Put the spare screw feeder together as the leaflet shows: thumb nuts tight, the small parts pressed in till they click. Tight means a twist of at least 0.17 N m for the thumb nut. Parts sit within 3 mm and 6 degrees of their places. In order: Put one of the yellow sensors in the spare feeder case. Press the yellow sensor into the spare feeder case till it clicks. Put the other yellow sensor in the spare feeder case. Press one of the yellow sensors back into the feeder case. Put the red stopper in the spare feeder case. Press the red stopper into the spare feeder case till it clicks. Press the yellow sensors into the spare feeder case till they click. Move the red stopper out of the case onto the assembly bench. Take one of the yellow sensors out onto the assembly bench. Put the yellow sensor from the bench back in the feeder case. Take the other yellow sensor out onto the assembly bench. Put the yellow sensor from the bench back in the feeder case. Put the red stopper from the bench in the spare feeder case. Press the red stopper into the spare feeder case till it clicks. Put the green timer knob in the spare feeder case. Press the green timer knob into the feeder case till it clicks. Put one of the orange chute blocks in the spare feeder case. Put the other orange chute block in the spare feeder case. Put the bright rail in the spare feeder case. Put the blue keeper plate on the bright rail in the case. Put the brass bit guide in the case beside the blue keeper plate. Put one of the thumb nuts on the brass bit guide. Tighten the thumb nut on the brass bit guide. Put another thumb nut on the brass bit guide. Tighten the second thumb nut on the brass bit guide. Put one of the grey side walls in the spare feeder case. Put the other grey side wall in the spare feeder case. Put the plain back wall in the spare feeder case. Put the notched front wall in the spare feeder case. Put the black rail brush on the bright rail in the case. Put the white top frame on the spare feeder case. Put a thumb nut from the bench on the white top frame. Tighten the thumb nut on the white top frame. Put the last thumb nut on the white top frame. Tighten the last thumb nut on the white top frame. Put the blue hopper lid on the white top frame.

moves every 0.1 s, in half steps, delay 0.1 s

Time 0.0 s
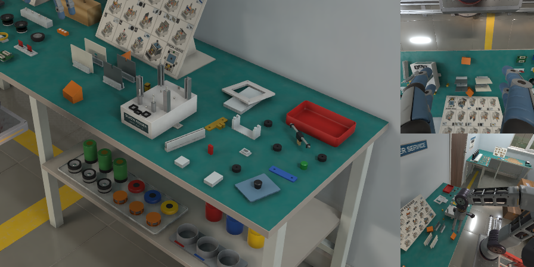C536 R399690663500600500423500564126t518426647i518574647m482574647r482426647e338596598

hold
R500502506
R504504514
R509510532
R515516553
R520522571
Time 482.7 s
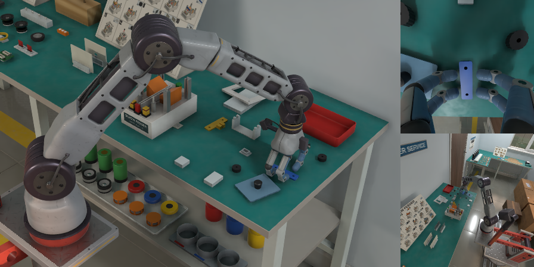C536 R564772583500600500562500579030t518477631i518523630m482523631r482477631e480669569

R499506499
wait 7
R500502500
R500504500m500501500
hold
hold
hold
Rt500504500i500497500m500497500r500503500
Rt500505500i500495500m500496500r500505500
Rm500495500
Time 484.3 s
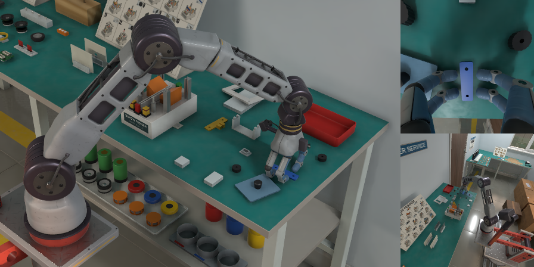C536 R564773583500600500561500579027t518479630i518522630m482522630r482478630e480669569

Rt500503500i500496500m500496500r500505500
Ri500496500m500496500r500504500
Rt500502500i500496500m500496500r500504500
Rt500503501i500499501m500499501r500500501
R500502500t500499500i500499500m500499500r500502500
R500498500t500501499i500496498m500496498r500505498
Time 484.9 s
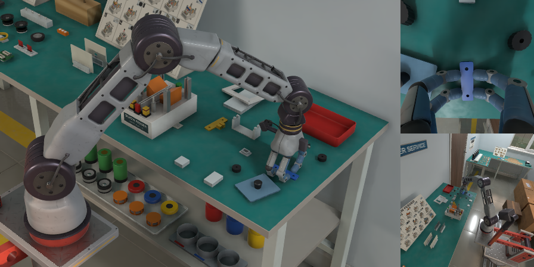C536 R564773583500600500561500579018t518483631i518517631m482517631r482483631e480669569

R500492500t500501498i500495497m500495497r500506497
R500484500
R500480500m500496498
R500480500
R501482499i500497499r500505498
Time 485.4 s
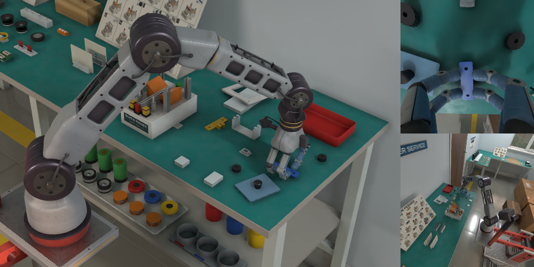C536 R564769583500600500561500579017t518483630i518515630m482516630r482484630e479668569

R501488499
hold
hold
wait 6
R500494500
R500484500
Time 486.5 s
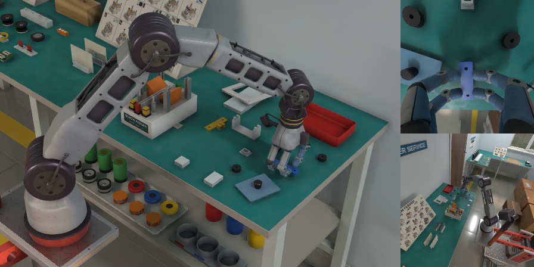C536 R564768582500600500561501579017t518483630i518516630m482516630r482484630e479667568

R499468501
R493456505r500505497
R482448508
R470450513
R453456520t500501500
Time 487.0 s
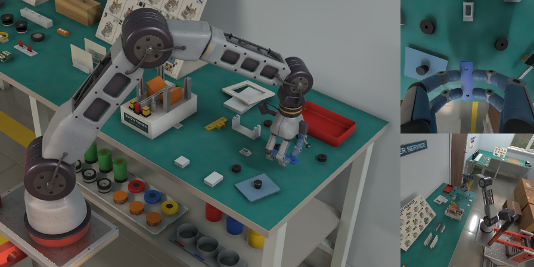C536 R561757584500600500561500579017t518483630i518516630m482516630r482484630e473663568

R442462526
R438466528
R439468526
R438468528
R438470528
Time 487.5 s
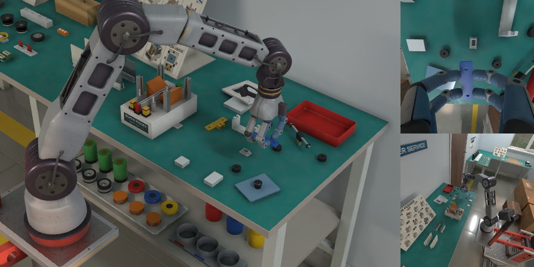C536 R546748591500600500561500579017t518483630i518516630m482516630r482484630e459655569

R438470531
R437470529
R437470529i500496498
R438472528
R439472526
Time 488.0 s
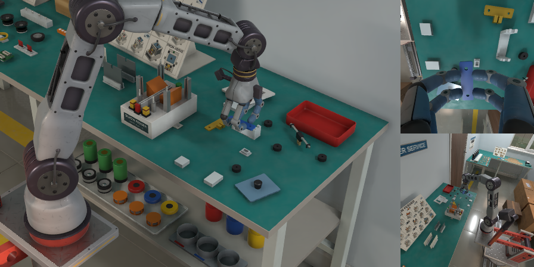C536 R531741598500600500561500579017t518483630i518515630m482516630r482484630e445650569

R438472525
R436474526
R438474531
R441476530
R440480532501502501500
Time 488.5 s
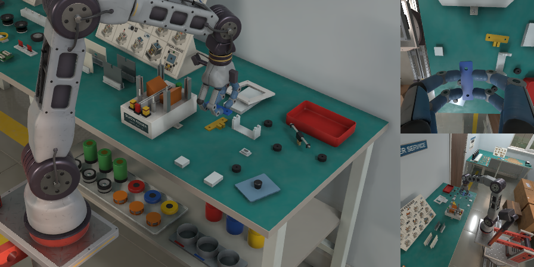C536 R515735605500600500561500579017t518483630i518515630m482516630r482484630e433647567

R437488532501504501500
R434492532500504500500
R434492532500504500500
R433490534500504500500
R435492534501506501500
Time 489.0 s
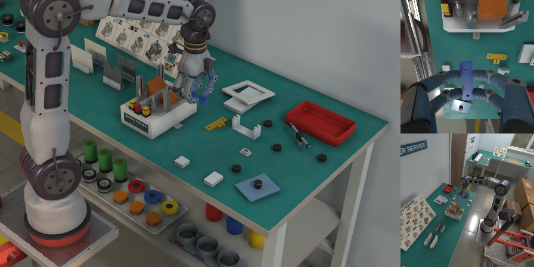C536 R499732614500600500564500577017t518483630i518515630m482516630r482484630e422645564

R435496531
R437496532501504501500
R435496534500504500500
R436494539500504500500r500505498
R437496541
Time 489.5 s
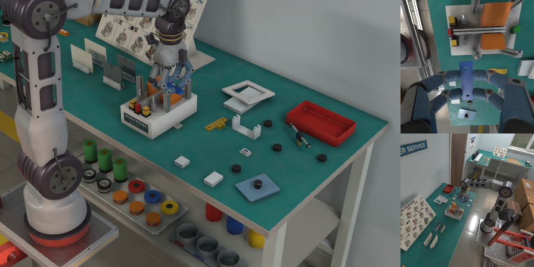C536 R483731623501600500567500574017t518483630i518515630m482516630r482484630e416644560

R439500545501502501500
R443504546
R452514543
R463524536
R474536523
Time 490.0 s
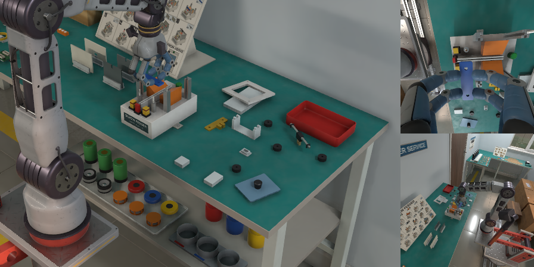C536 R470733633501600500568500574017t518483630i518515630m482516630r482484630e415644560

R484542512
R492536506
R496524504
R499512501
hold
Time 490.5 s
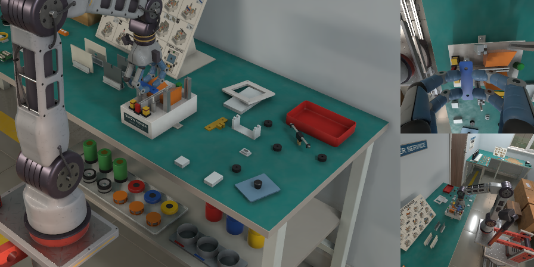C536 R468740635500600500568500574017t518483630i518515630m482516630r482484630e417645563

hold
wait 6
R499506501
R499514501
R499518501
R499518501500498500500
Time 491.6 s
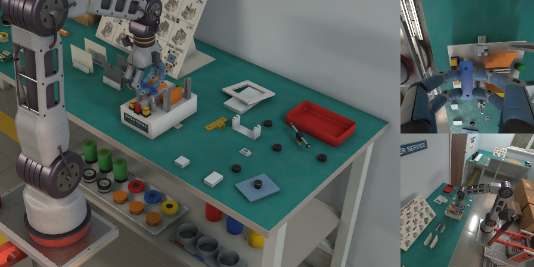C536 R468742635500600500568500574017t518483630i518515630m482516630r482484630e417645563

hold
hold
hold
hold
Rm500497499
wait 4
R500502500
R500504500
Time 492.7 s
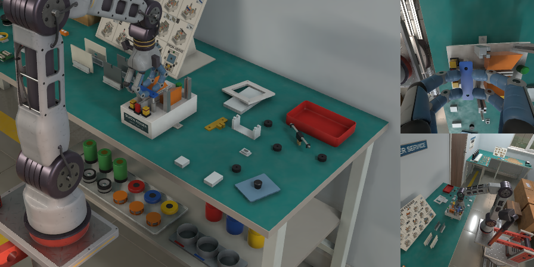C536 R468744636500600500567500574017t518483630i518515630m482516630r482484630e418645564

R500506500
R500506500
R501506501
R501508501
R500508500
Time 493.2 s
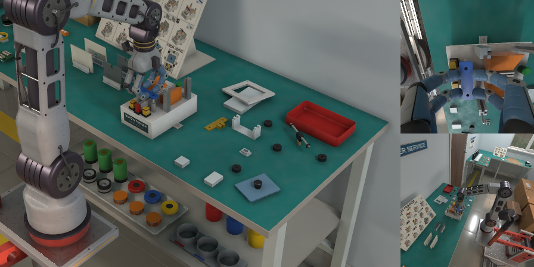C536 R468745636500600500567500574017t518483630i518515630m482516630r482484630e418645565

R499506499
hold
R500502500
hold
Rr500505497
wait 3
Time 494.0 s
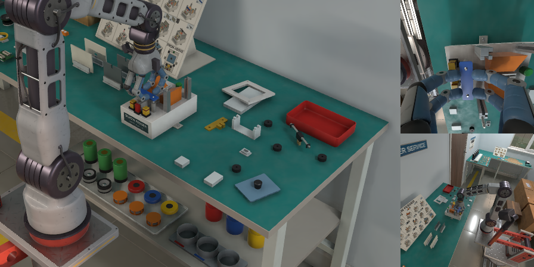C536 R468746636500600500567500574017t518483630i518515630m482516630r482484630e418645565

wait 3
R500502500
R500506500
R500510500
R500512500
R500510500
R500508500
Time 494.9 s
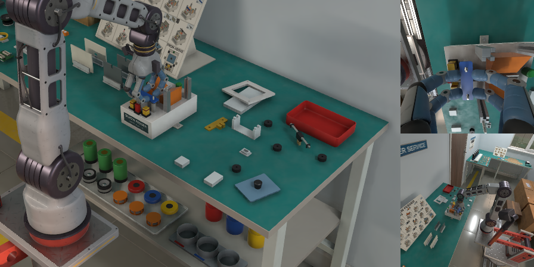C536 R468749636500600500567500574017t518483630i518515630m482516630r482484630e419645566

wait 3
Ri500498499m500498499r500503498
Rt500501500i500499500m500499500r500501500
Rt500499500i500501500m500501500r500499500
hold
Rt500498500i500502500m500502500r500498500
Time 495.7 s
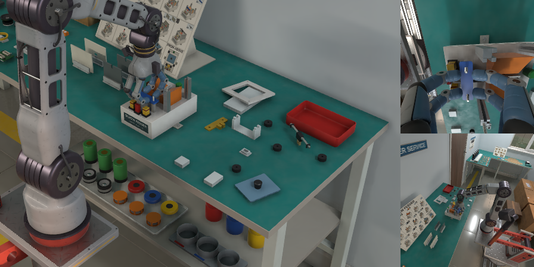C536 R468749636500600500567500574018t518482630i518516630m482517630r482483630e419645566

Rt500496500i500505500m500505500r500495500
Rt500496500i500506500m500505500r500495500
hold
hold
hold
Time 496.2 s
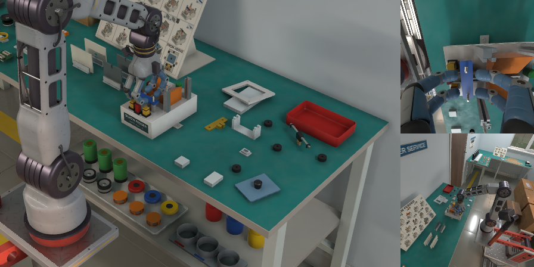C536 R468749636500600500567500574029t518478630i518522630m482522630r482478630e419645566

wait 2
R500496500i500500501
R500492500
R501484499
R501480499
R500474500
R500472500
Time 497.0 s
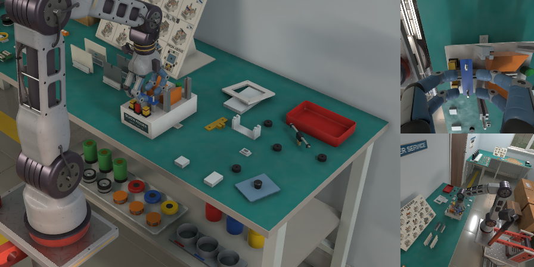C536 R468746635500600501567499574029t518478630i518522631m482522630r482478630e418645564

R500472500
R500476500
R500486500
R500494500
hold
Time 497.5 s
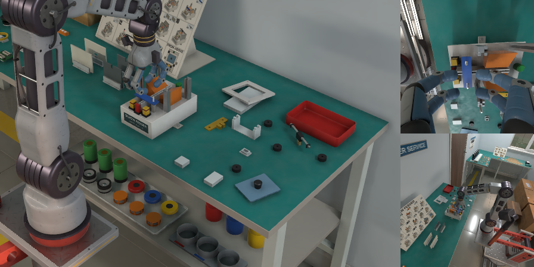C536 R468740635500600500567500574029t518478630i518522631m482522630r482478630e417645563

hold
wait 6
R500492500
R500480500
R504462501
R514450499
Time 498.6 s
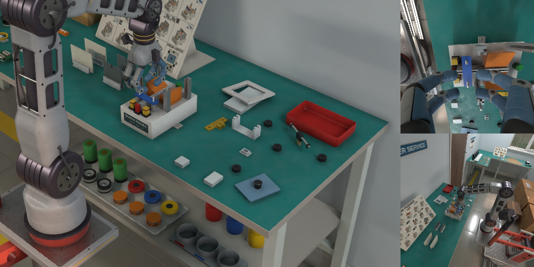C536 R468738636500600500567499574029t518478630i518522631m482522630r482478630e416645562

R536452492501502501500
R560462486502504504500
R581476484503504505500
R591484482504504504500
R587488481504502504500
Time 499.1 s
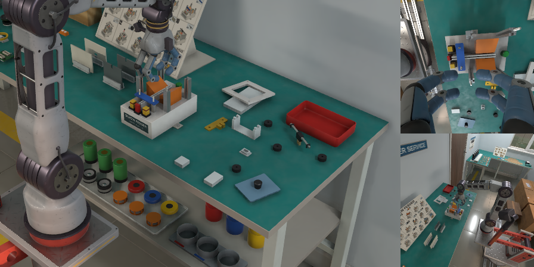C536 R481728633497600503568500573029t518478630i518522631m482522630r482478630e420645565

R574490483503502503500
R553492485501502501500
R533494489501502501500
R517498493
hold
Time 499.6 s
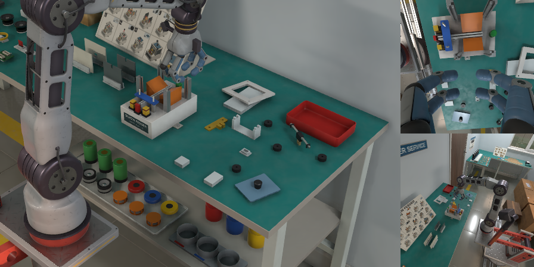C536 R495726629495600505570500572029t518478630i518522631m482522630r482478630e426646568

hold
hold
Rt500498503i500502502m500502503r500498503
Rt500487511i500513510m500513511r500487511
Rt500470517i500532517m500532517r500468517
Rt500460514i500540514m500539514r500461514
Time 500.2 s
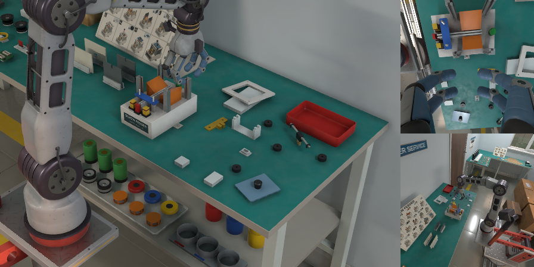C536 R495726629495600505570500572056t518464642i518536642m482536642r482464642e426646568

Rt500464505i500534506m500534506r500466506
Rt500478499i500522499m500523499r500477499
Rt500490498i500511498
hold
hold
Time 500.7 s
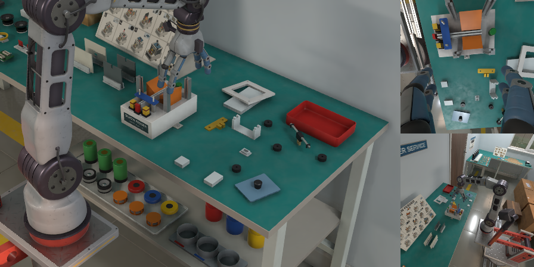C536 R495726629495600505570500572126t518427647i518573647m482573647r482426647e426646568

R503502503t500501500i500499500m500499500r500501500
R506504502t500504500m500498500
R514512505501500501500t500505500i500495500m500495500r500505500
R520516504503502503500t500502501i500496501m500496501r500503501
R526524507503502503500t500505502i500491503m500491503r500509503
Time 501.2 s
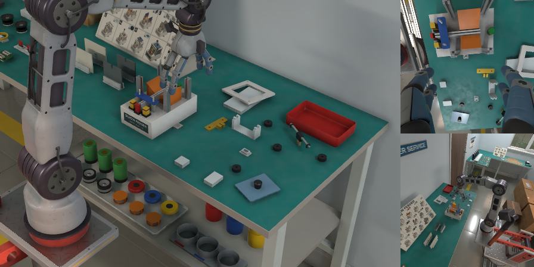C536 R498728630494600506570500571123t518431647i518569647m482569647r482430647e428646569

R529526507503502503500t500501500i500499500m500498500r500501500
R532528509503502503500t500504499i500497499m500496499r500503499
R532528509503502503500t500506499i500496498m500495498r500504498
R532528509503500503500t500509499i500492499m500492499r500508499
R532526509503500503500t500509499i500490499m500491499r500510499
